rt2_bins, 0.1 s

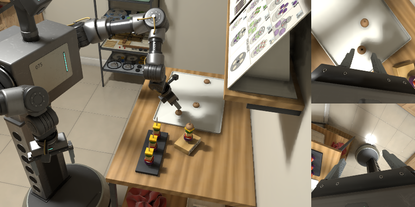R 402 -310 223, 0 0 -100, -57 -82 0, 110. L 551 365 81, 29 46 -84, 83 -55 -1, 50. Base. Camera 1005 -741 1053, -35 69 -63, 88 48 3

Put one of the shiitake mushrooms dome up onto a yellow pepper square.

0 128 128 128 128 128 128 0 129 130 122 128 127 130 140 128 128 128
